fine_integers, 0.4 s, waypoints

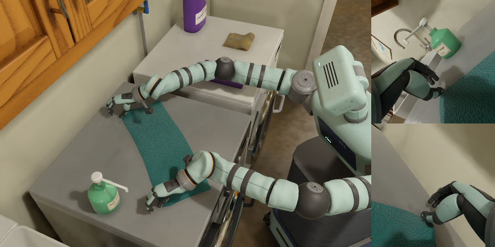R 836 -446 19, 39 -16 -91, 84 -34 42, 22, tips 15 22 104, 18 56 105, 3 56 105. L 816 -14 18, 42 3 -91, -90 -6 -42, 16, tips 13 -25 104, 18 -54 105, 3 -54 105. Camera 894 500 892, -23 -65 -72, -93 36 -3
83561,-44641,1930,22907,15422,3442,2170,1532,2208,10437,1762,5650,10519,324,5626,10515,81625,-1370,1782,-20419,19003,-4231,1620,1269,-2538,10401,1774,-5407,10533,319,-5429,10542

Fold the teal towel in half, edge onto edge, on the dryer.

82914,-45263,1876,22907,15451,3361,3613,803,806,10554,1760,5671,10523,325,5562,10479,81060,-1650,1829,-20434,19028,-4177,2939,1269,-1238,10601,1779,-5428,10538,321,-5449,10550
